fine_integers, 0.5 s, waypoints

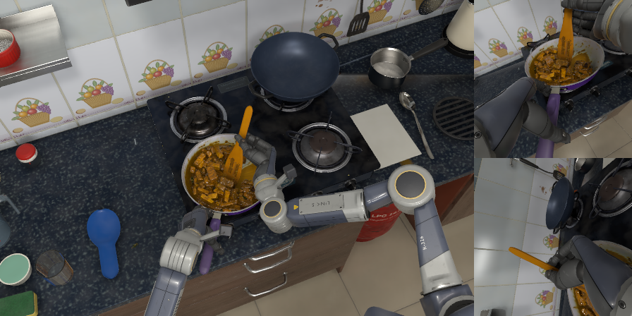R 711 -12 312, 89 43 16, 46 -78 -43, 0, tips 15 37 124, 20 50 126, 3 51 126, -12 51 121, -27 52 109. L 543 132 187, -4 -37 -93, -100 10 1, 88, tips 17 4 125, 21 -98 126, 6 -100 126, -10 -40 64, -21 -39 58. Base. Camera 42 237 1351, 50 -17 -85, -36 -93 -2
71054,-1185,31182,-16904,11,-17920,0,1488,3651,12400,2029,5041,12554,313,5075,12576,-1192,5103,12135,-2732,5160,10945,54307,13226,18727,19026,-20928,3659,8792,1664,433,12509,2098,-9750,12620,599,-9967,12562,-1020,-4032,6363,-2100,-3910,5755,0,0,0

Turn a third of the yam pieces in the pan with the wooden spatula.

70820,-976,29863,-16873,134,-17862,51,1743,7481,10387,1849,2821,11452,513,3975,11975,-1092,4503,11835,-2532,4860,10846,54329,13153,18800,18957,-21018,3702,9103,1456,567,12505,2329,-10014,12564,604,-9988,12561,-1014,-4026,6396,-2131,-3912,5785,-1,2,0
